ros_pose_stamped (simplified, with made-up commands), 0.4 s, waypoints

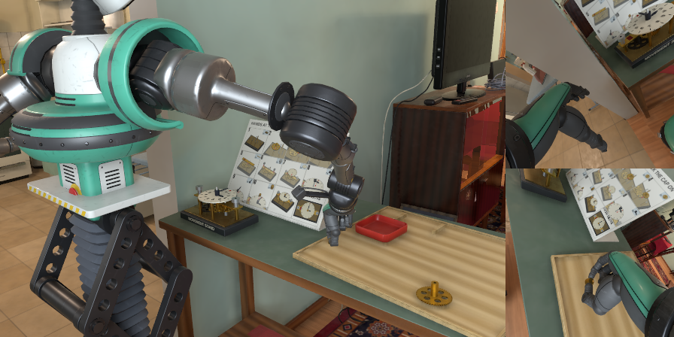R 406 -311 870, 0 -1 -100, 75 67 -1, 3, tips 17 33 106, 18 58 108, 7 45 63, -10 43 56, -22 42 51. L 229 381 942, 0 1 -100, -100 0 0, 96, tips 15 12 123, 21 -106 124, 4 -106 125, -13 -107 122, -28 -104 102. Base. Camera -470 -890 1390, 69 66 -29, 68 -73 -5
right_pose: {position: {x: 0.4057, y: -0.3113, z: 0.8701}, orientation: {x: 0.408, y: 0.913, z: -0.003, w: 0.001}}
right_gripper: {position: 0.0033}
right_thumb: {thumb_x: 0.0174, thumb_y: 0.0333, thumb_z: 0.1063}
right_index: {index_x: 0.0182, index_y: 0.0584, index_z: 0.1084}
right_middle: {middle_x: 0.0066, middle_y: 0.0449, middle_z: 0.0629}
right_ring: {ring_x: -0.0103, ring_y: 0.0434, ring_z: 0.0557}
right_little: {little_x: -0.0218, little_y: 0.0418, little_z: 0.0507}
left_pose: {position: {x: 0.2288, y: 0.3814, z: 0.9415}, orientation: {x: -0.708, y: 0.706, z: 0.002, w: 0.002}}
left_gripper: {position: 0.0960}
left_thumb: {thumb_x: 0.0150, thumb_y: 0.0120, thumb_z: 0.1231}
left_index: {index_x: 0.0211, index_y: -0.1057, index_z: 0.1242}
left_middle: {middle_x: 0.0040, middle_y: -0.1062, middle_z: 0.1253}
left_ring: {ring_x: -0.0126, ring_y: -0.1069, ring_z: 0.1215}
left_little: {little_x: -0.0282, little_y: -0.1044, little_z: 0.1022}
base: {forward: 0.0000, left: 0.0000, turn_left: 0.000}

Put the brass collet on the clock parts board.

right_pose: {position: {x: 0.4052, y: -0.3575, z: 0.8426}, orientation: {x: 0.407, y: 0.913, z: -0.004, w: 0.001}}
right_gripper: {position: 0.0000}
right_thumb: {thumb_x: 0.0176, thumb_y: 0.0378, thumb_z: 0.1043}
right_index: {index_x: 0.0192, index_y: 0.0514, index_z: 0.1044}
right_middle: {middle_x: 0.0066, middle_y: 0.0449, middle_z: 0.0628}
right_ring: {ring_x: -0.0105, ring_y: 0.0429, ring_z: 0.0559}
right_little: {little_x: -0.0214, little_y: 0.0418, little_z: 0.0507}
left_pose: {position: {x: 0.2288, y: 0.3815, z: 0.9415}, orientation: {x: -0.708, y: 0.706, z: 0.002, w: 0.002}}
